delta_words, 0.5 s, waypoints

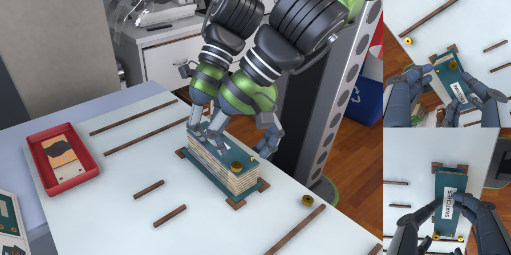R 26 347 450, 0 100 0, 69 0 72, 20, tips 0 -19 146, 12 18 147, -12 18 146. L 84 325 366, 2 100 0, -100 2 -6, 54, tips 0 36 146, 12 -35 147, -12 -36 146. Base. Camera 446, -2 60 80, 100 3 0

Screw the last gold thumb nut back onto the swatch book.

R right 0t500500500i500499500m500500500 L right 7 up 1 away 6 ccw 18 open 1t500500500i500500500m500500501 B500500500
